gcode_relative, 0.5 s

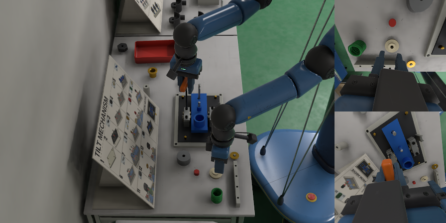R 600 -56 153, 0 0 -100, -72 69 0, 21. L 608 213 57, 0 0 -100, -59 -81 0, 30. Base. Camera 1071 986 1286, -24 -63 -74, -92 40 -4

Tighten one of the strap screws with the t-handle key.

T1 G91 G1 X0.8 Y0.0 Z29.9 A0.0 B-0.1 C15.1 S10.0
